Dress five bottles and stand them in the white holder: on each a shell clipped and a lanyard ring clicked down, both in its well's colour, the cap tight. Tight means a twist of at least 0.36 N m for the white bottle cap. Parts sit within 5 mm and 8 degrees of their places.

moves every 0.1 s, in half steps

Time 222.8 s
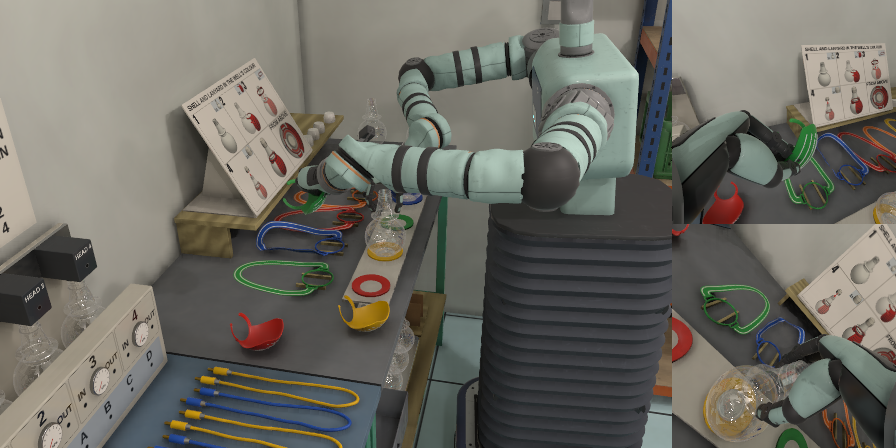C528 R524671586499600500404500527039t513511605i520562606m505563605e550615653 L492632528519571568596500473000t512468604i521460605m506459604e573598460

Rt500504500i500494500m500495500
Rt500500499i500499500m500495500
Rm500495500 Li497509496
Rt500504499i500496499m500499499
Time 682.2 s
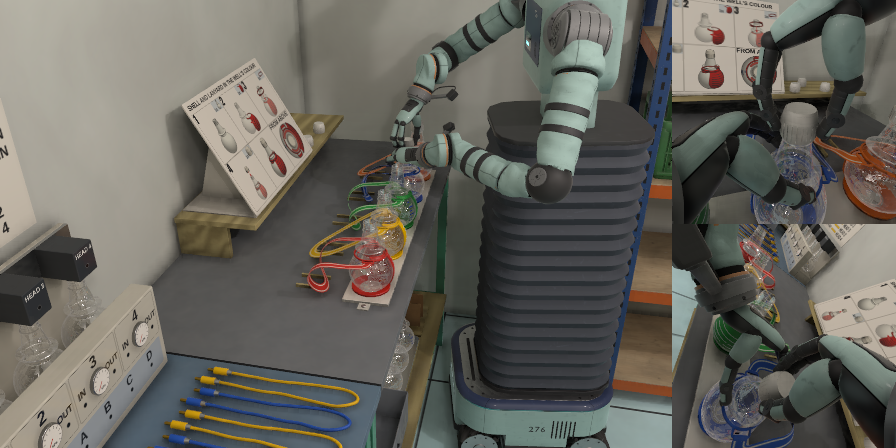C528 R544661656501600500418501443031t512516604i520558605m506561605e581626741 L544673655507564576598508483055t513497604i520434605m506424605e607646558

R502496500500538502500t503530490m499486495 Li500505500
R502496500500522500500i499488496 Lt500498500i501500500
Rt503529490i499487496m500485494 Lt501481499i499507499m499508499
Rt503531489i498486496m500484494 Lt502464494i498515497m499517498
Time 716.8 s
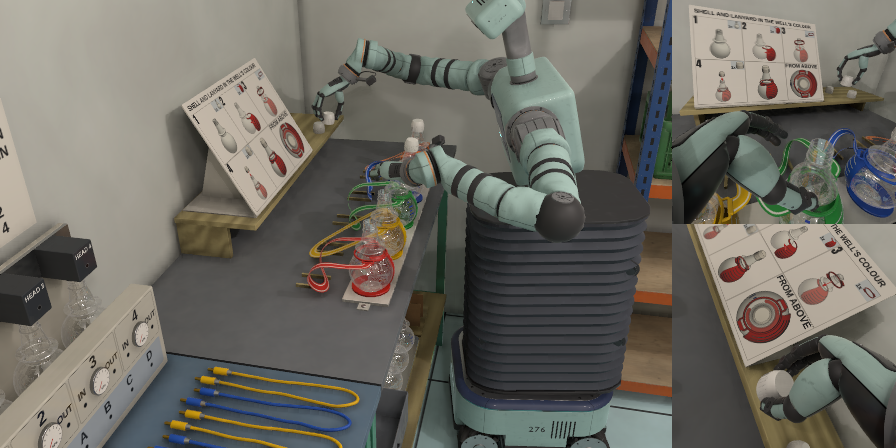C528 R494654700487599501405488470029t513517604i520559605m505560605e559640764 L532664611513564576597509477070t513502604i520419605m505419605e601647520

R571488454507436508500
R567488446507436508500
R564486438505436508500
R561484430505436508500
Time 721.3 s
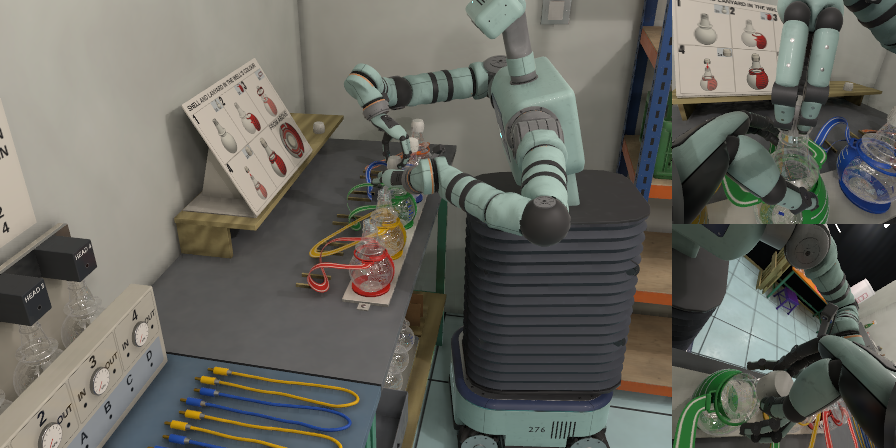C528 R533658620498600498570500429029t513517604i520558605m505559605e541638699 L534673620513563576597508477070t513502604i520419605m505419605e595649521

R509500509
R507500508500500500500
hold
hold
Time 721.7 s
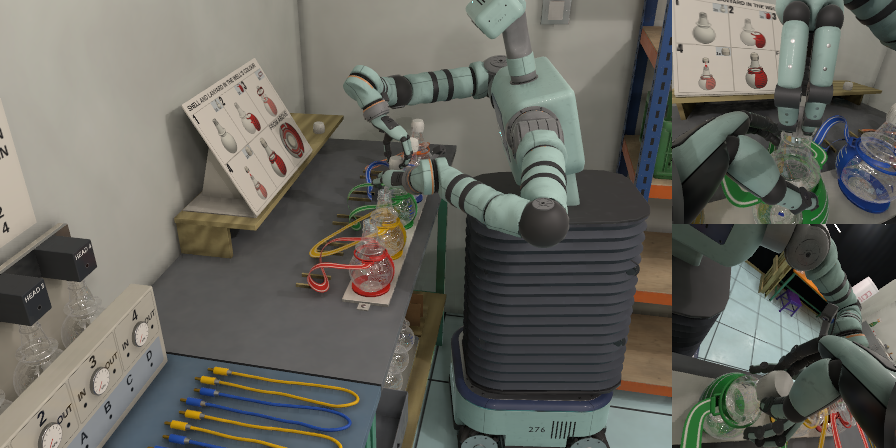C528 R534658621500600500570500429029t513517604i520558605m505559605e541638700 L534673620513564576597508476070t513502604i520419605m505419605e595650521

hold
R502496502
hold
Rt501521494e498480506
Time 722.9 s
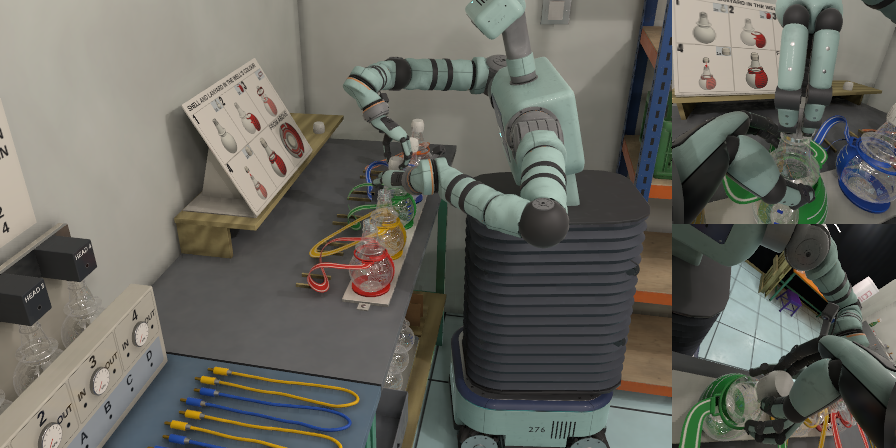C528 R534659621500600500570500429029t513518604i520558605m505560605e541626703 L534673620513563576597508477058t513496604i520426605m505424605e595650521

R504502502 Li500506500
Li500505500
R502500502500502500500 Li500505500
R502502502500532500500 Li500505500
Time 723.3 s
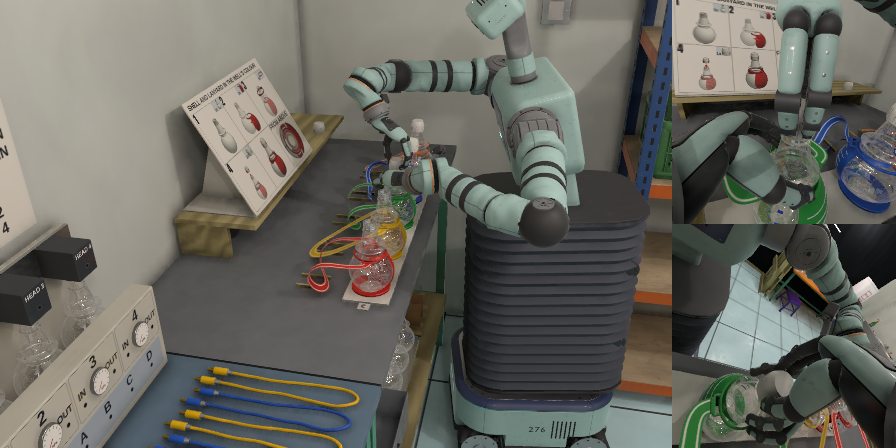C528 R534659621500600500570500428029t513518604i520558605m505559605e541628703 L534673620513564576597508477055t513496604i520433605m505424605e595650521

R504502502500574500500 Li500502500
R504500504500598500500 Lt500491500i500502500m500504500
R504500502500604500500 Lt501482499i499506499m500508499
R506502500500604500500 Lt501474497i499510498m500511498
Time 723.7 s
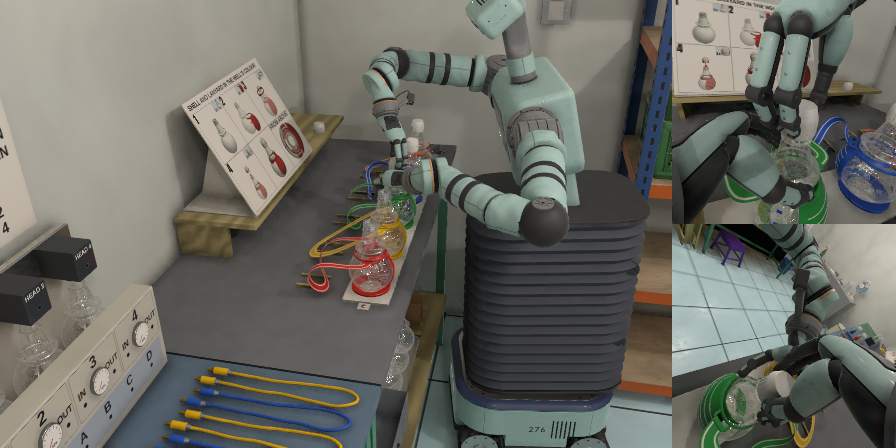C528 R535659621500600501510501401029t512518604i520558605m505560605e541620715 L534673620513563576597508476051t513494604i520435605m505425605e595650521

R506500500498604502500 Lt501477497i499511498
R506500500498604502500 Lt500478496i499512498m499512499
R504500500498604500500 Li499512498
R504500500500604500500t504521494
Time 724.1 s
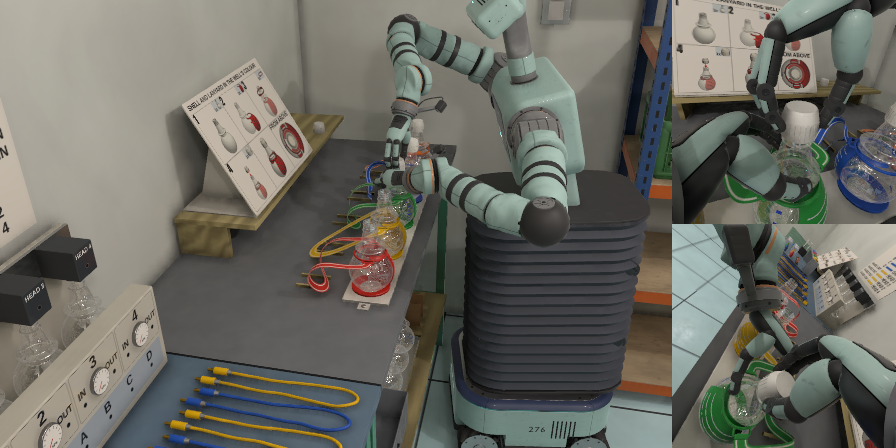C528 R535659621501600500436500423028t511518604i520558605m505560605e549597711 L534673620513563576597509476043t515489605i520437605m506429605e595650521

R504500498500604500500 Lm499510499
R504500498500604502500
R504500498502604502500t505520494
R502500500502604500500e561480394
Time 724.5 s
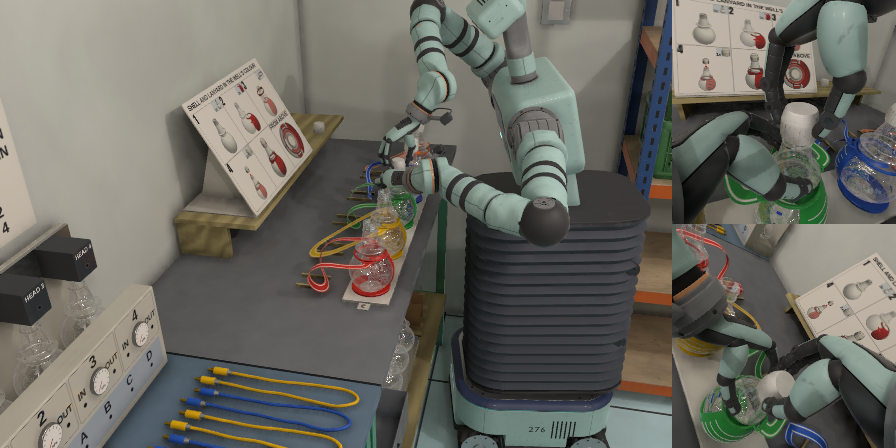C528 R535660620501600500402500482028t511518604i520558605m505560605e563583690 L534673620513563576597509476043t515490605i520438605m506430605e595649521

R502500500500586502500
R504500500500544502500
hold
R504500502500502500500
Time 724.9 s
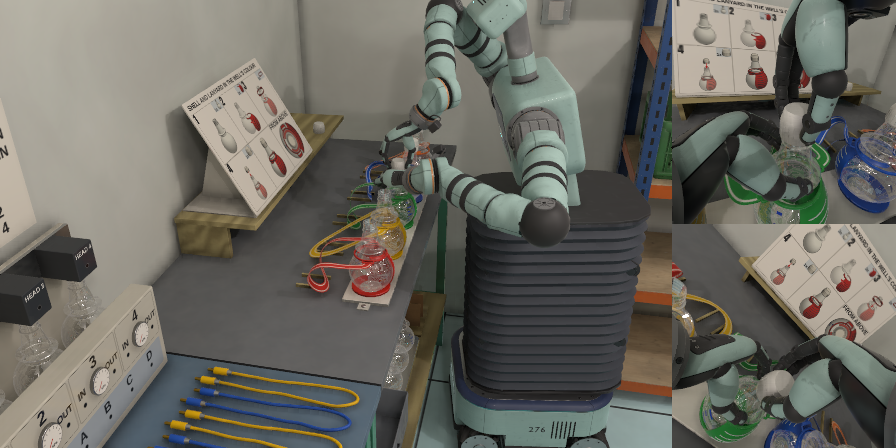C528 R535660620499600500405500530028t513519604i520559605m505560605e569582680 L534673620513563576597509476042t514490605i520439605m506431605e594649521

hold
R502498500500500500500
hold
hold
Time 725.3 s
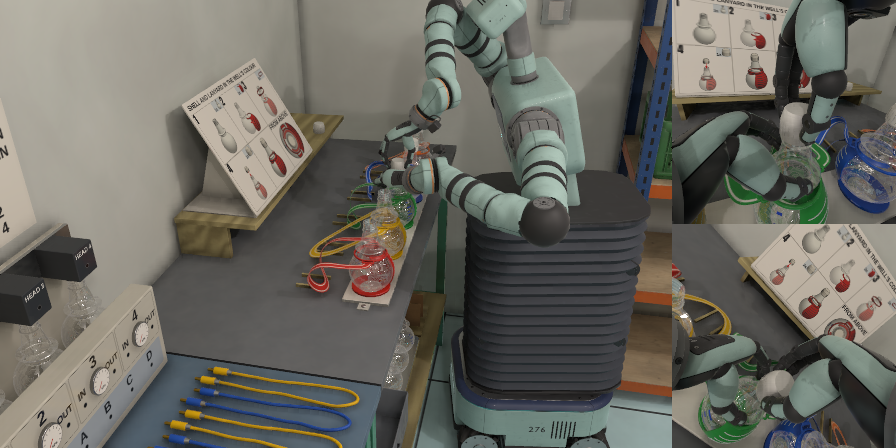C528 R535660620499600500405499530028t513518604i520559605m505560605e570582679 L534673620513563576597508476042t514490605i520439605m506431605e594649521

L502500504
hold
R502498502500500500500
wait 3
R504498500t502512497i499494498m500493498
R506500498500498498500t500502500i500499500m500499500e486512505
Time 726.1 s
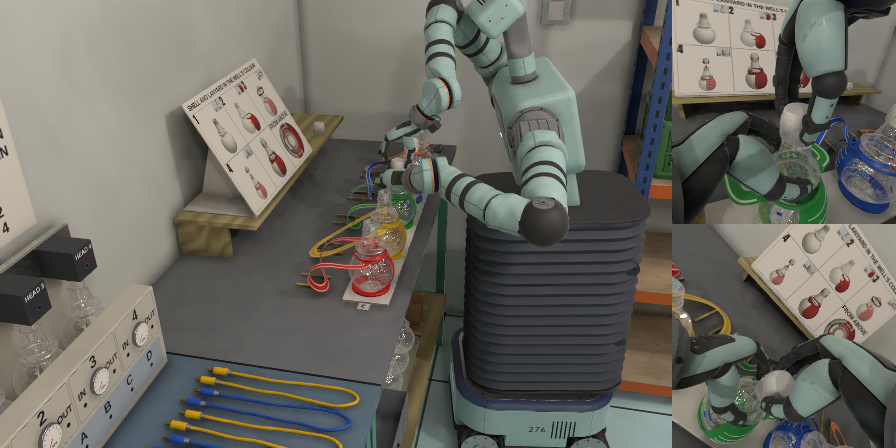C528 R535660620499600500405499530029t513518604i520559605m505561605e570582679 L534673620513564576597508476042t514490605i520439605m506431605e594649521

Rt500499500i500501500m500501500
Rt500498500i500501500m500501500
Rt500498500i500501500m500501500
R502500500498494498500t500497500i500502500m500501500
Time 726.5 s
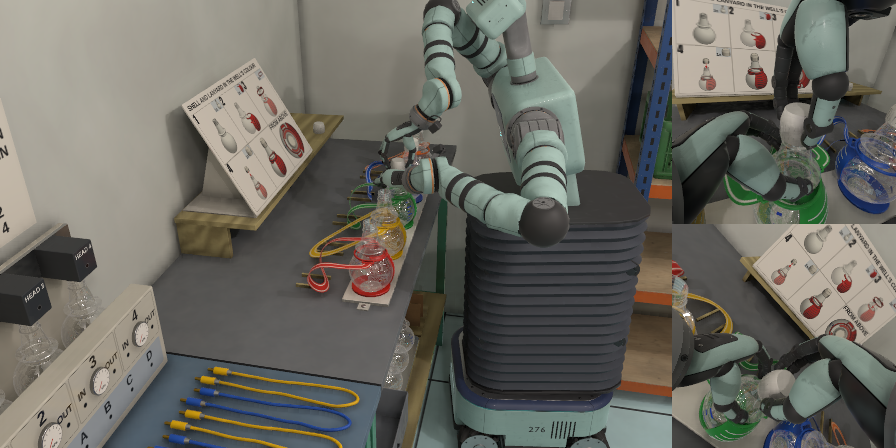C528 R535660620500600500404500529034t513516604i521562606m505564605e568583680 L534673620513563576597509476042t514490605i520439605m506431605e594649521

R502498502500466498500t500493500i500508500m500506500e464514538
R500498502500436498500i499510499m500508499
R500498504500422498500i499506500m500508500
R502498504500418500500m500502500
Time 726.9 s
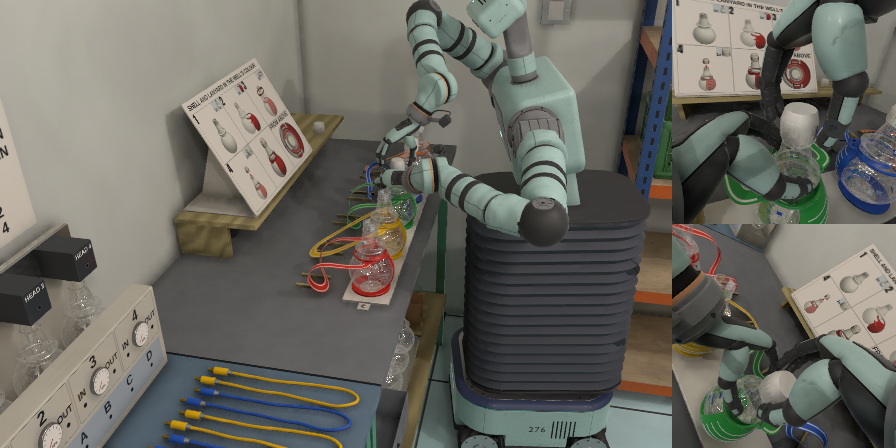C528 R535660620501600501401501488047t513511604i520570605m505571605e559587692 L534673620513563576597509477042t515489605i520438605m506431605e594650522

R502496502498418500500i500499500m500499500
R502498500498418500500
R502498502500418500500m500498500
R502498502500418500500
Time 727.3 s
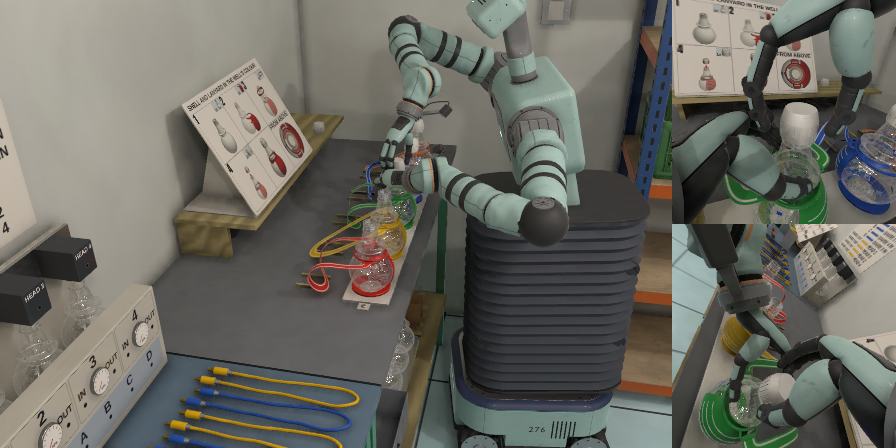C528 R535660620500600502433501426047t513510604i520569605m505570605e548600709 L534673620513564576597508477042t515489605i520438605m506431605e594649521

R502498502498418498500
R502498502498418498500
R502500502500418500500
R502498500500416498500m500502500
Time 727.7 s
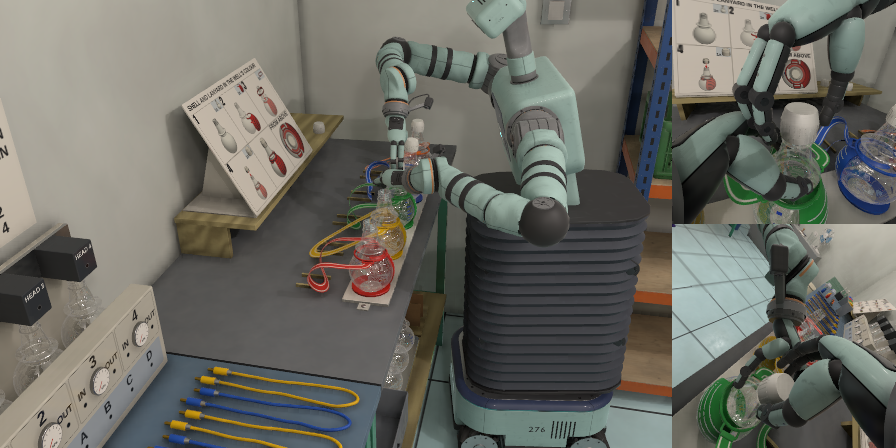C528 R535660620499600501489501401046t513510604i520569605m505568605e542616716 L534673620513563576597508477042t515489605i520438605m506431605e595650521

R502498500500416498500
R502498502498418500500m500501500
R502498502500418500500
R502498502500424500500
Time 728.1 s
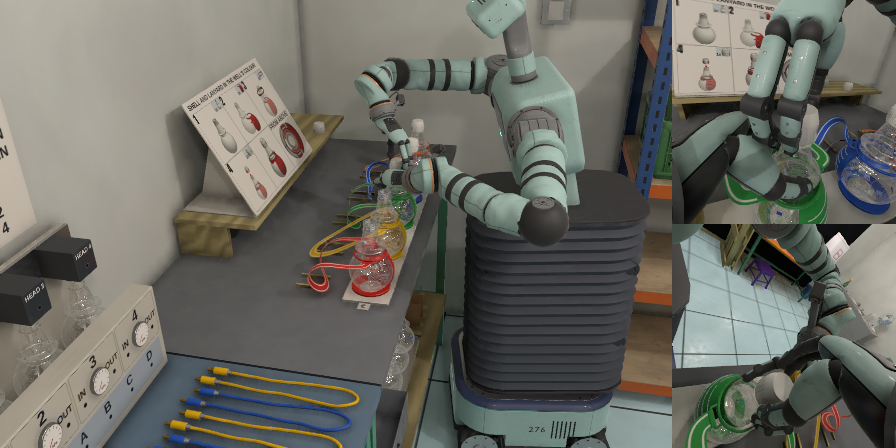C528 R535660620500600500550501414047t513510604i520569605m505569605e540628709 L534673620513564576597508477042t515489605i520438605m506431605e594649521

R504498500500452500500
hold
hold
hold
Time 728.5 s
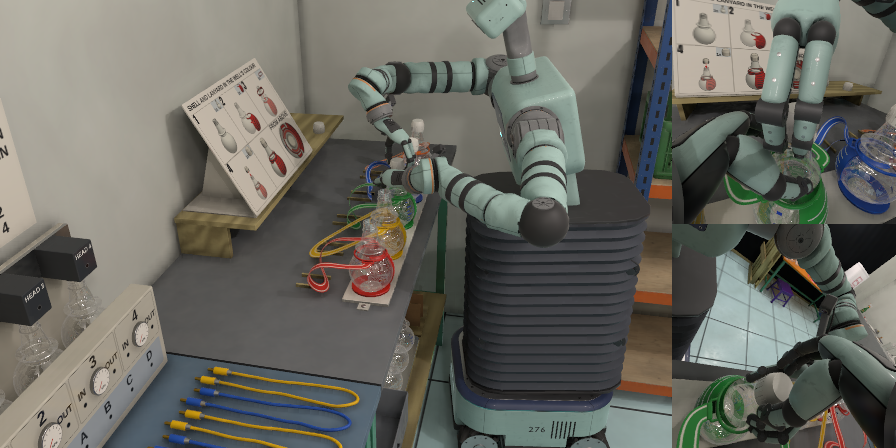C528 R535660620500600500562500421047t513510604i520569605m505569605e540630704 L534673620513564576597509477042t515489605i520438605m506431605e594649521

R500498504t500506500i500495500m500495500 Lt500475495i499511498m499510498
R500498504
R500498504i500495500m500495500
R500498506t500499500i500495500m500495500
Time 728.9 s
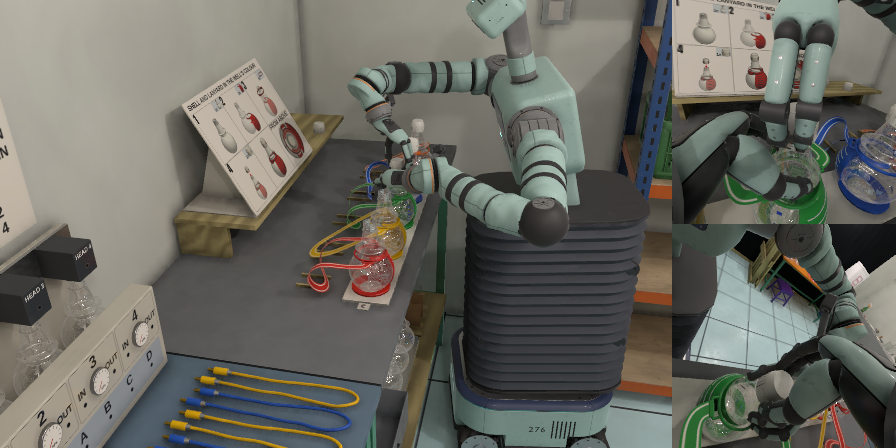C528 R535660621500600501562501421038t513513604i520564605m505565605e540630705 L534673620513563576597509477042t515489605i520438605m506431605e595649521

Ri500495500m500495500 Lt500475494
R502496502i500495500m500495500
Ri500495500m500495500
R504498502500508500500i500495500m500495500
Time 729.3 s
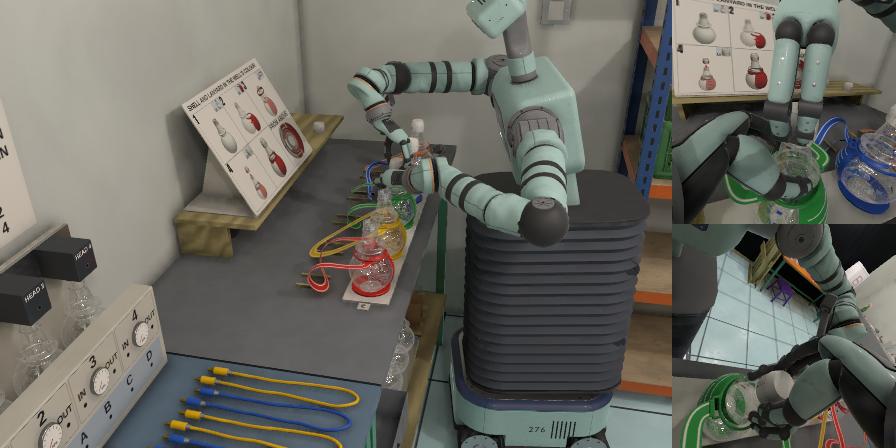C528 R535660621500600501561501421035t513511604i520558605m505559605e540630705 L534673620513563576597508477042t515489605i520438605m506430605e594649521

R502498502500546500500i500495500m500495500
R500498502500586502500t500502500i500499500m500499500
R500498502500602502500t500508500i499498499m500497499
R502498502498606500500t501517498i499494498m500494497
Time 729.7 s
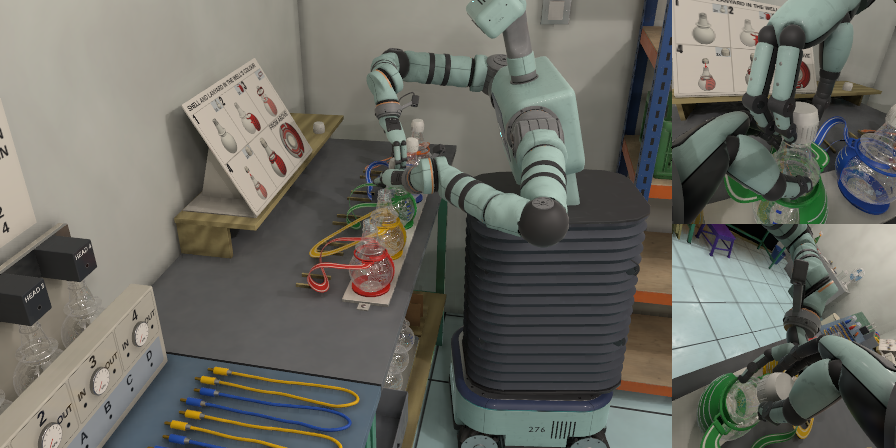C528 R535660621500600502501502400031t513514604i520556605m505558605e541623714 L534673620513563576597508476042t515488605i520437605m506430605e594650521

R502498502498606500500t502525495i498490497m500489496
R502496502498606500500i499489497m499488495
R502496500498608502500t502524494i498487497m499486495
R502496500500608502500
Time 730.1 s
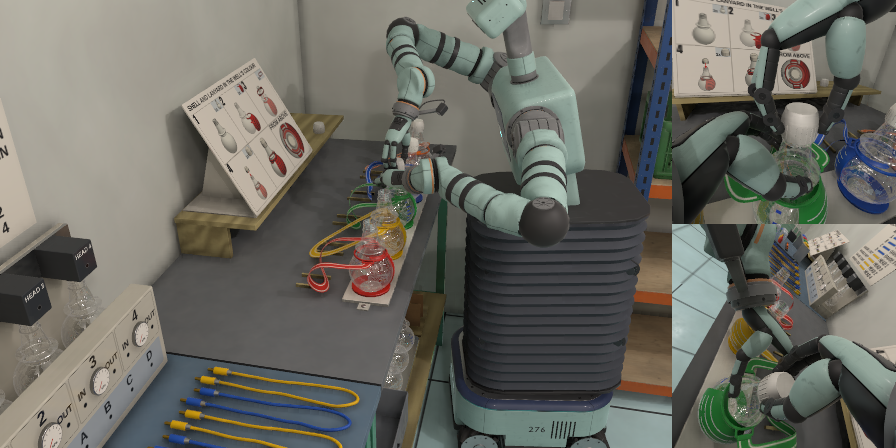C528 R535660621501600501428501431028t512516604i520556605m505558605e547602712 L534673620513563576597509476042t515488605i520438605m506430605e595650521

R502496502500606502500i498487496
R502498502500606502500
R502498502500608502500
R504496502500600502500
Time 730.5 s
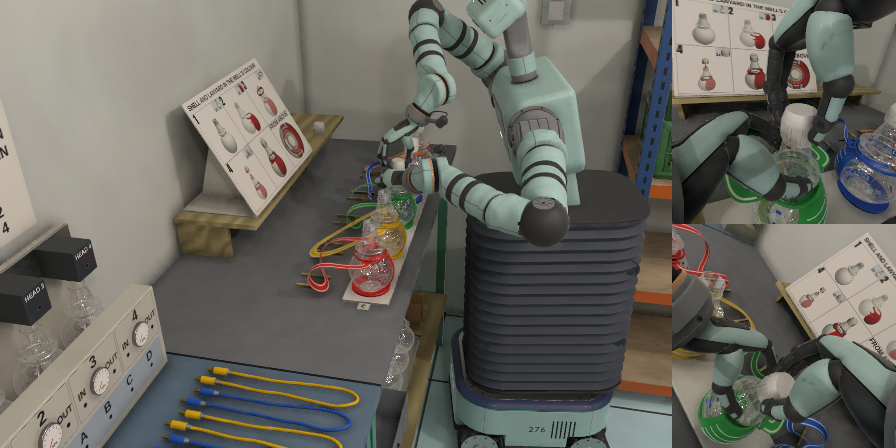C528 R534660621501600500400501504028t512516604i520555605m505558605e560586691 L534673620513563576597509476042t515489605i520438605m506430605e594650521

R504496502502562502500
hold
R504496504
hold
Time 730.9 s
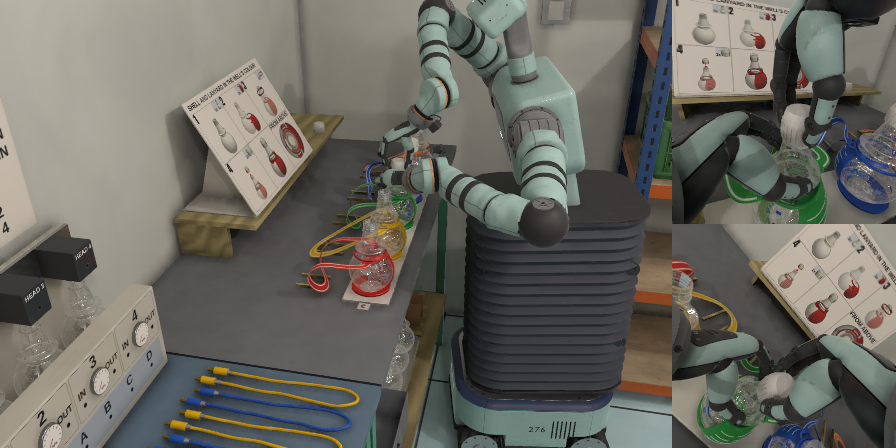C528 R534660621501600500402501522028t512516604i520555605m505558605e565584683 L534673620513563576597509476042t515489605i520439605m506431605e594650522

R504496502500500500500t502518496i499491497m500489496
R504496500500498500500t501506499i499497499m500496499
Rt500499500i500501500m500501500
R504496502500498500500t500499500i500501500m500501500
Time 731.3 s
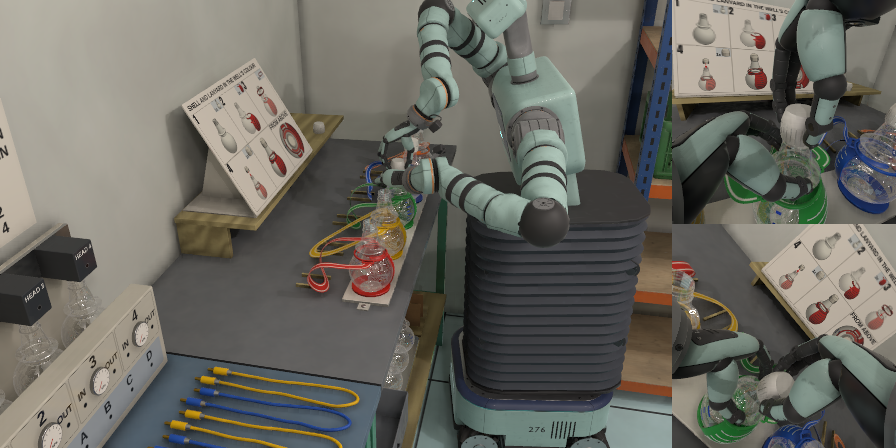C528 R534660621500600500402500521031t512515605i521557605m505560606e565584683 L534673620513563576597509476042t515489605i520439605m506431605e594650522

Rt500498500i500501500m500501500
Rt500498500i500501500m500502500
R504498500500494500500t500495500i499506500m500505500
R502498500500464500500t500493500i499512499m500510499
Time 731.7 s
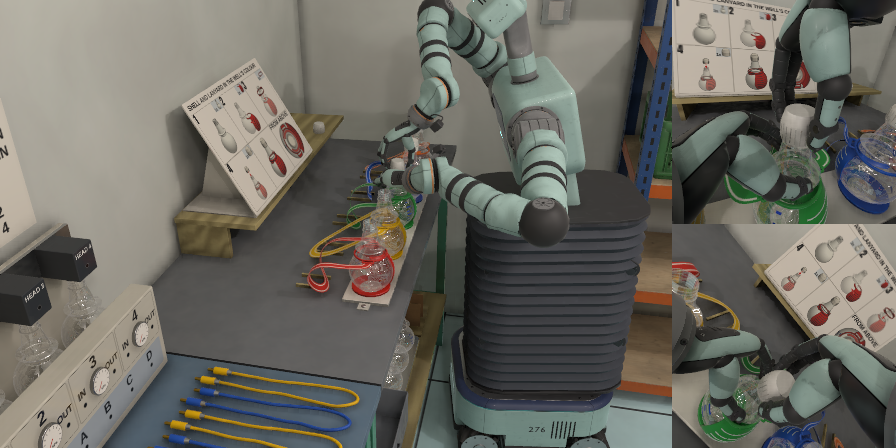C528 R534660621500600500401500515038t512512605i520562606m505564606e565584684 L534673620513563576597509476042t515489604i520438605m506431605e594650522

R500498502500430500500t500496500i499513499
R500498504500414500500i500507500m500504500
R502498504500410500500t500501500i500501500
R502498502498410498500i500498500m500499500
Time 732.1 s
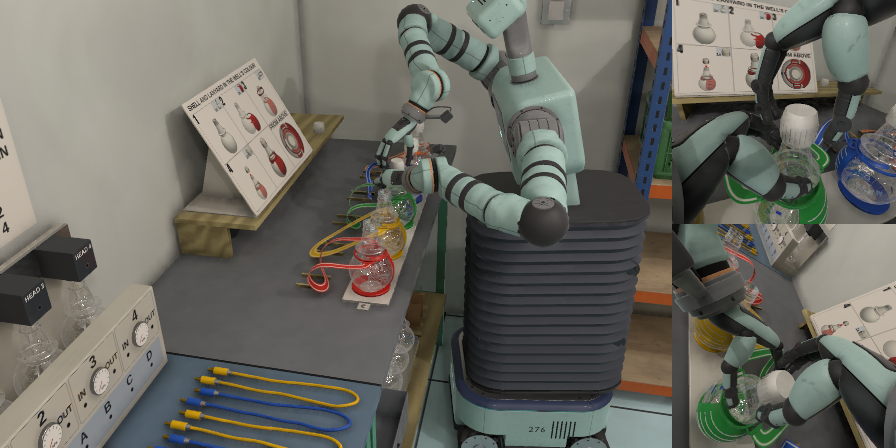C528 R534660621500600501409501459049t512509605i520571605m505570606e553591701 L534673620513563576597508477042t515489604i520438605m506431605e594649521

R502498500498410498500i500498500
R502498502500410500500
R504498502500410500500
R502498502498410498500
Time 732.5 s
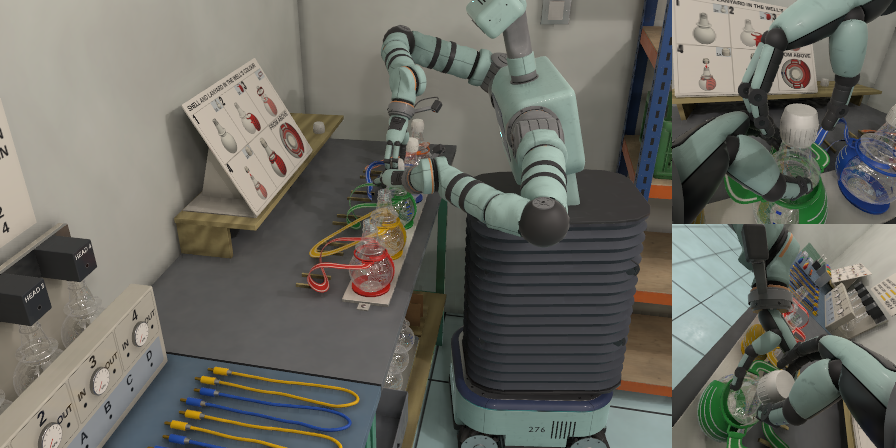C528 R535660621499600502464501407046t512510605i520569605m505568605e544608715 L534673620513563576597508477042t515489604i520438605m506431605e594649521

R502498502498410498500
R502498500500408498500
R502498500500408498500
R502498500498410498500
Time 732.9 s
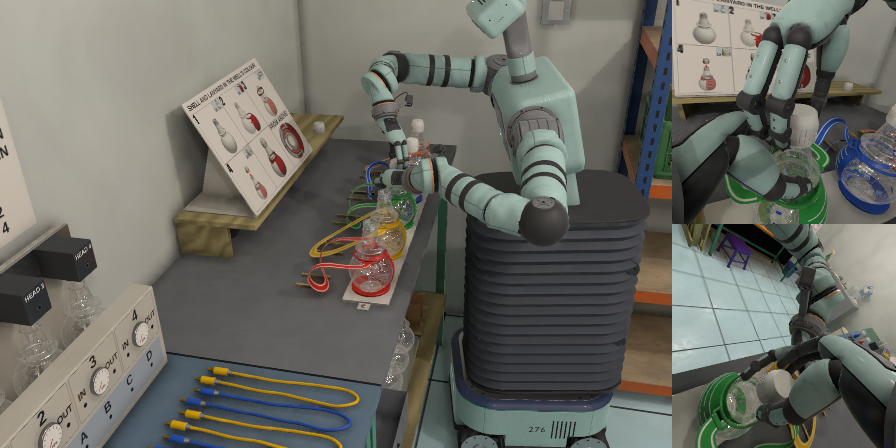C528 R534660621500600501532501405047t512510605i520569605m505569605e541624713 L534673620513563576597508477042t515489604i520438605m506431605e595649521

R504498502498416500500
R504498502500448500500
R504498500500482500500
hold
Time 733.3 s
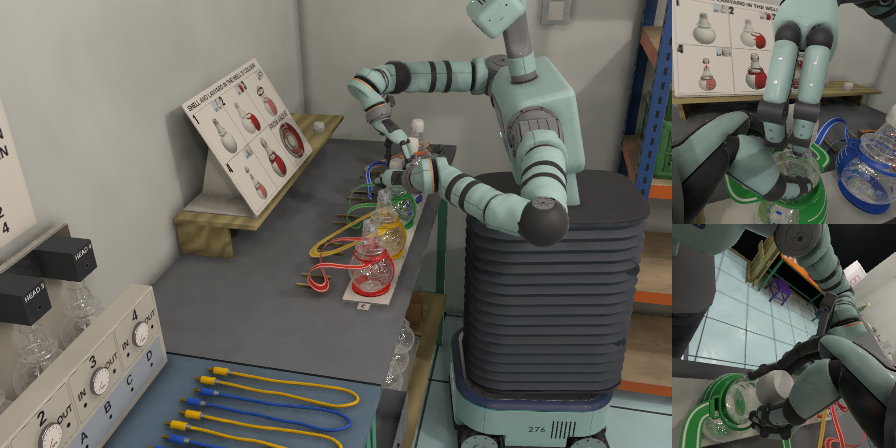C528 R535660621500600500561500420047t512510605i520569605m505569605e540629706 L534673620513563576597508477042t515489604i520438605m506431605e594649521

hold
R502500502t500503500i500497500m500497500 Lt500470492i499514496m499512497
Rt500505500i500495500m500495500 Lt502461486i498519494m499517495
Ri500495500 Lt502459485i498520494m499518495
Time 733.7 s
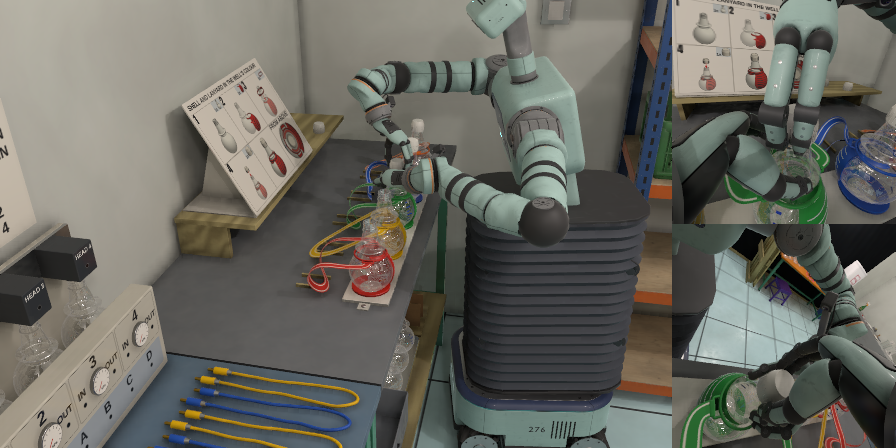C528 R535661621500600500561500420041t512512605i520566605m505566605e540630706 L534673620513563576597508477041t515489604i520439605m506431605e594649521

R502498502t500505500i500495500m500495500
Rt500504500i500495500m500495500
Rt500501500i500495500m500495500
Rt500499500i500495500m500495500
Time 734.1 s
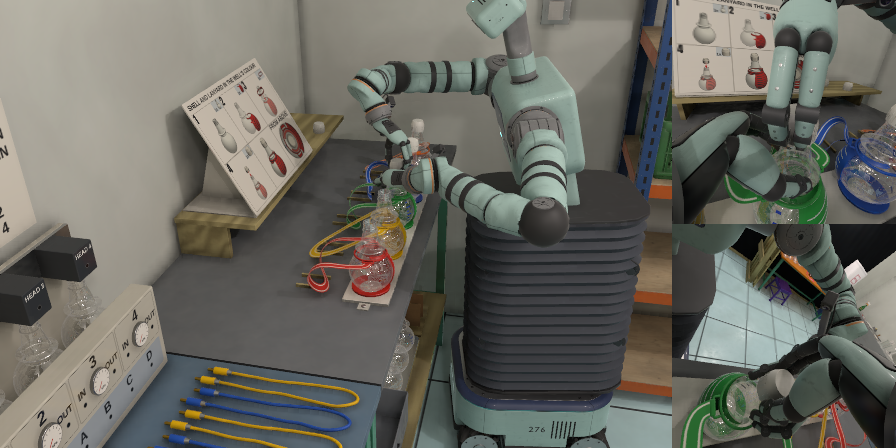C528 R535661621500600500560500420033t512515605i520561605m505561605e540630706 L534673620513563576597508477041t515488605i520439605m506431605e594649521

Ri501500500m500495500
Rt501508499i500497499m500497499
R502498502502506500500t502525494i499490498m500491497
R502498502502540500500t503532490i498486496m500488495
R502498502500574500500t503529490
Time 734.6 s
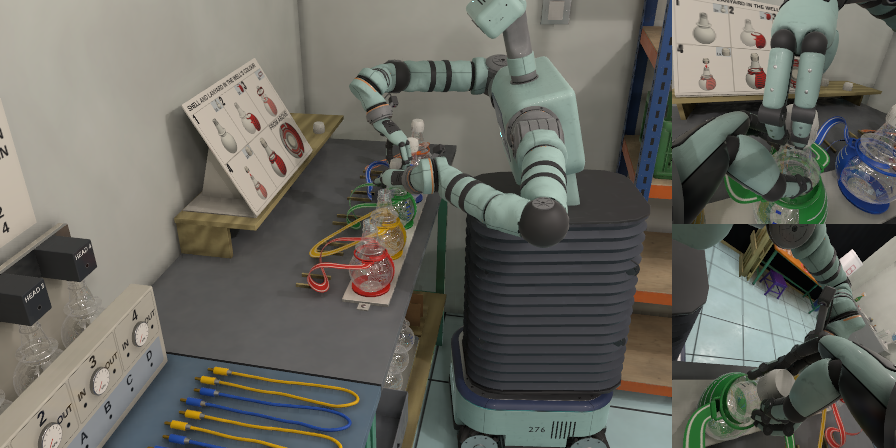C528 R534661621500600501549501413029t512517604i520559605m505559605e540628708 L534673620513563576597508476041t515488605i520439605m506431605e594649521

R502498504498586500500t504531489i498484495m499485494
R502498502498590500500t505535486i498482494m499483493
R502498500500590500500t506538484i497480493m499481492
R502498500500590500500t506539482i497479493m500481491
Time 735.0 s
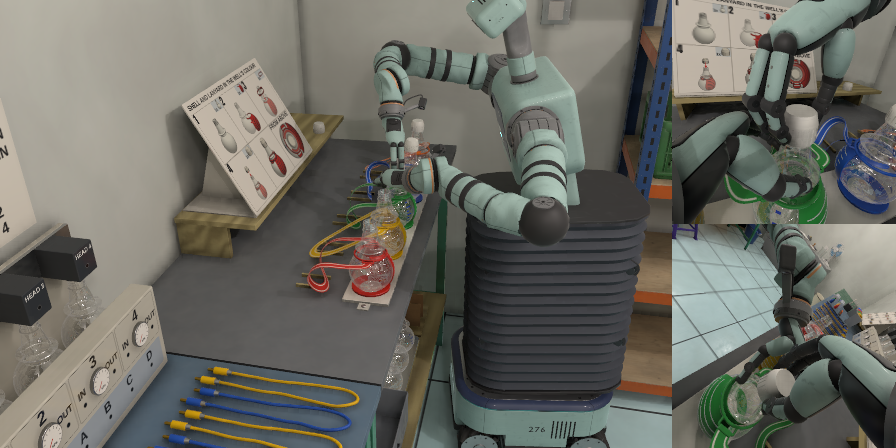C528 R534661621500600501483501401028t511518604i521558605m505558605e542616717 L534673620513563576597508476040t515488605i520439605m506431605e595649521

R502498500500590502500t507539482
R502498502500590502500
R502498502500592500500
R502498500500586500500t511539482m497479491
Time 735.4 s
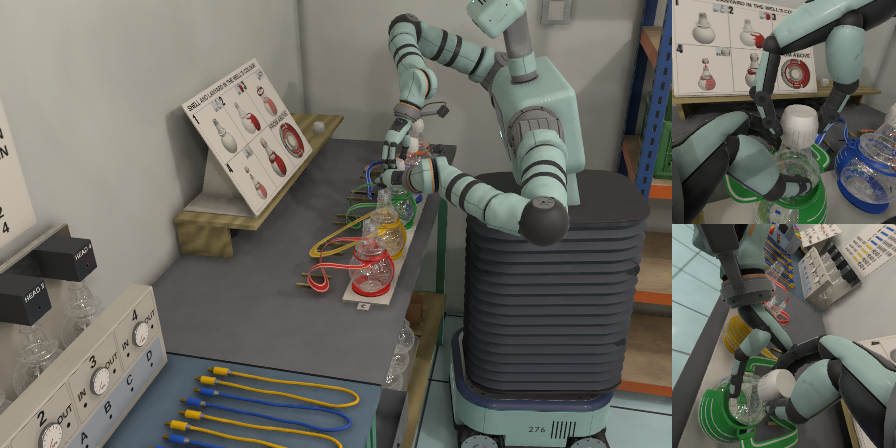C528 R534661621501600500424501435027t506518604i522557605m508559605e549597708 L534673620513563576597508476040t514488605i520439605m506431605e594649521

R500496500500552502500
R500496502502518502500t516539482
hold
Rt517539482
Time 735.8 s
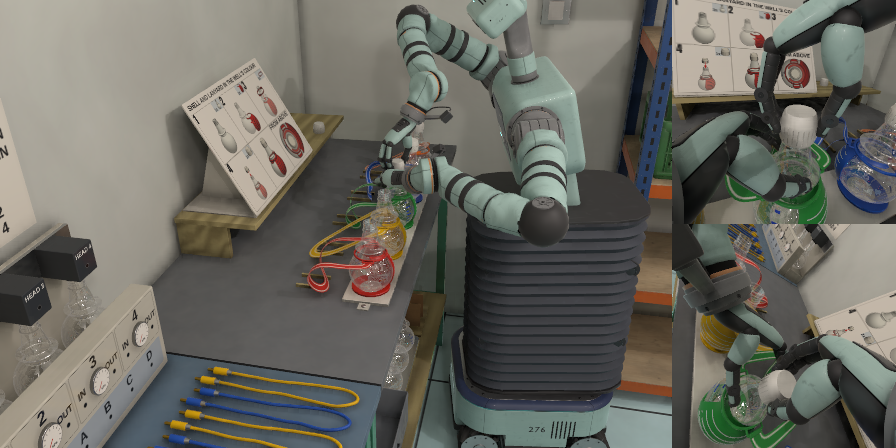C528 R534661621500600500411500454026t505518604i522556605m506559605e553592703 L534673620514563576597508476040t514488605i520439605m506431605e594649521

R502496502500504500500t517540481
R502498502500512500500
R502498502500520500500t516541480i495480492m498479490 Lt503459484m498519495
R502498502500524500500
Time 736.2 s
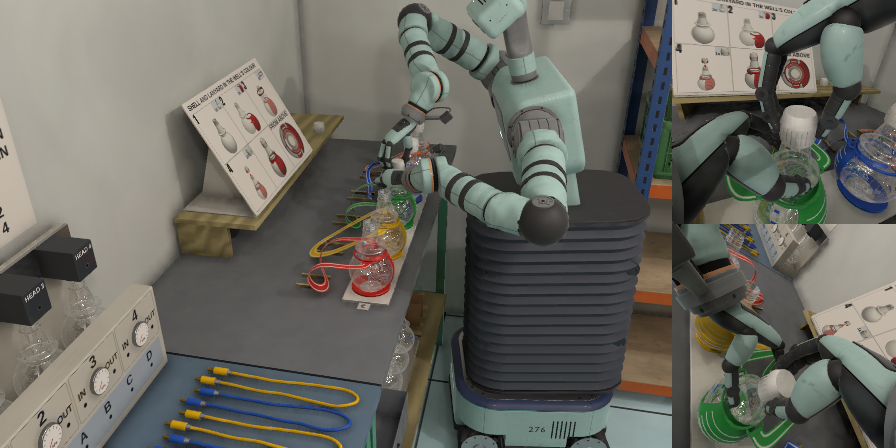C528 R534661621500600500408500461027t507518604i522557605m506558605e554591701 L534673620514563576597508476040t513488604i520439605m507431605e594649521

R502498500500526500500
R502496502502528500500t518541480
R502496502502526500500
R500498502500516500500t520541479
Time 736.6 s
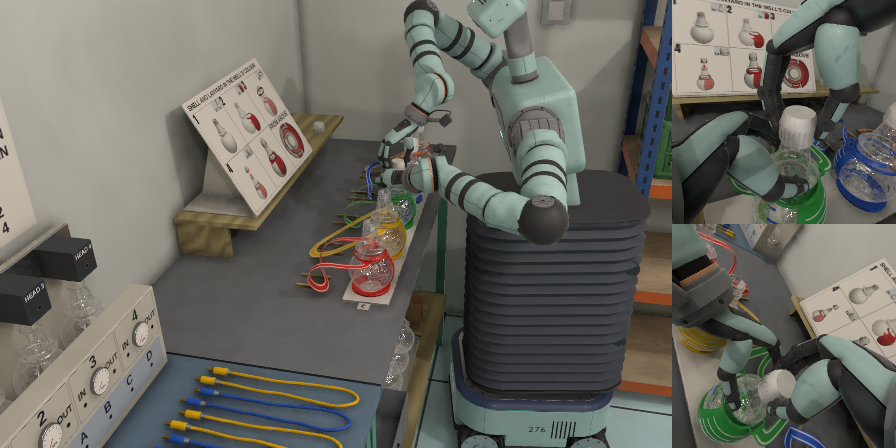C528 R534661621500600500403500478026t506518604i522556605m505558605e557587695 L534673620514563576597508475040t511487604i520439605m506430605e594649521

hold
hold
hold
Rt521541478i495479491
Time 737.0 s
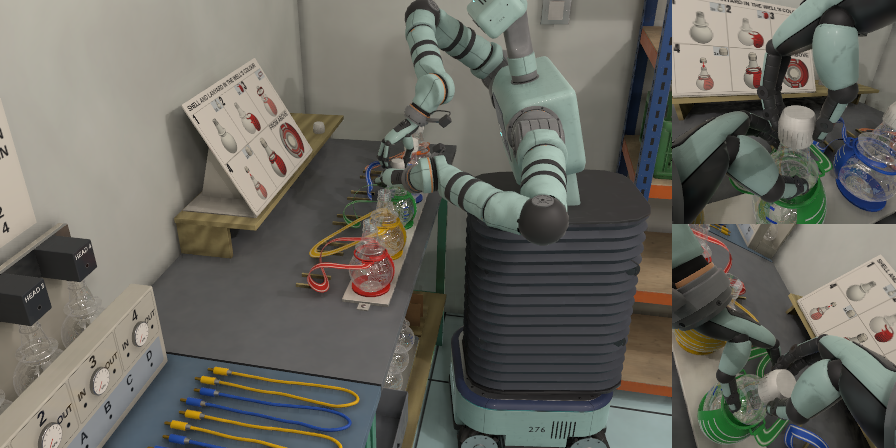C528 R534661621500600500402500479026t506519604i522556605m505558605e558587695 L534673620515564576597508475040t511487604i520439605m506430606e594648521

hold
hold
hold
hold
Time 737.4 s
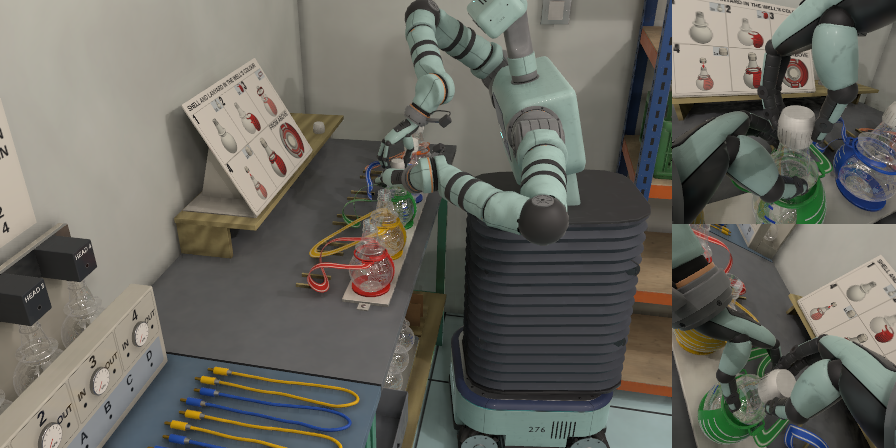C528 R534661621500600500402500479027t507518604i520557605m505558605e558587695 L534673620515564576596508475040t510487604i520439605m506430606e594648521

Rt512523494i498489497m500489496 L500502500t506464488i498517495m498518495
R500496502t499500500i500499500m500499500 Lt504482498i499503500m499507498
Rt500499500i500501500m500501500 Lt502506501i500487501m499494500
Rt501499500i500502500m499502500 L500500500t502515500i500481500m499490500
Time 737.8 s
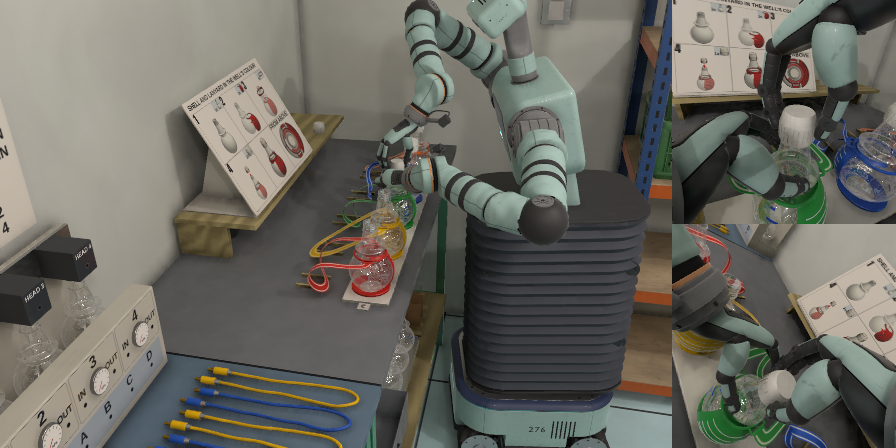C528 R534661621501600500402501480031t505516604i521558605m505560605e558587695 L534673620514564576597508476044t513488605i520433606m506428605e594648521

Rt502499500i500502500m500502500 Lt501518500i500480499m499488500
Rt502498500i500503500m500502500 Lt500517498i500490498m499491499
R504494502t504492500i499509500m500508500 Lt499508498i500497499m500497499
R504490502t505489500i499514500m500513500 Lt500500499i500501500
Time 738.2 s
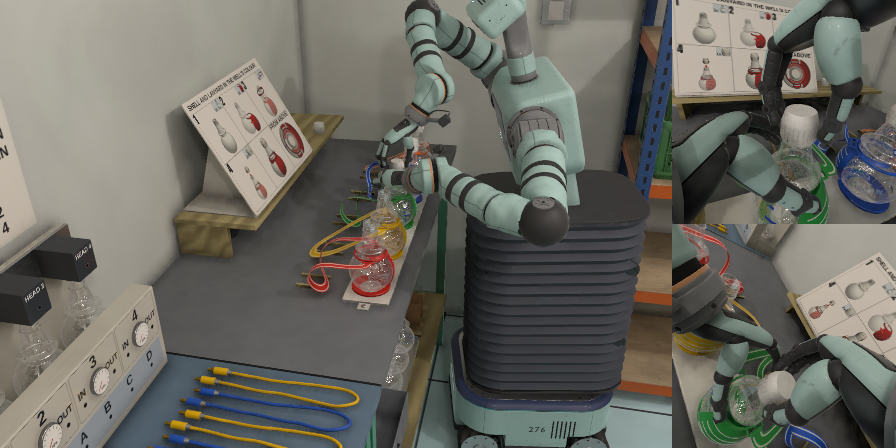C528 R534661621501600500402501481040t508512604i521564605m505565605e558587695 L534673620513564576597508476074t513505604i520419605m505418605e594649521

R502482502 L502496502t499497500m500501500
R502472502t503495500i500506500m500506500 L502492500t500497501
R502466502 L500482496
R502462502 L501474492
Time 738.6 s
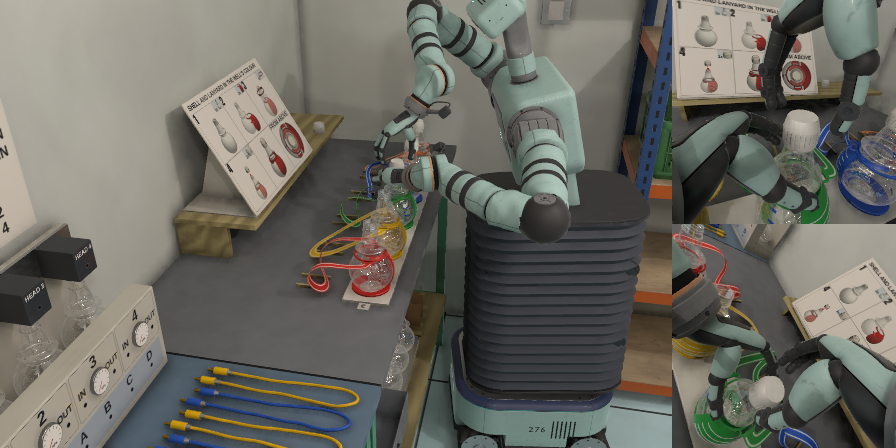C528 R534655621501600500402501481056t512505604i520573605m505573605e559585696 L534671619513564576597508477070t513502604i520419605m505419605e595647521

R497448512 L501466488
R492438528 L501458486
R480450557498500500500 L501454488
R466470588 L499450490500502500500
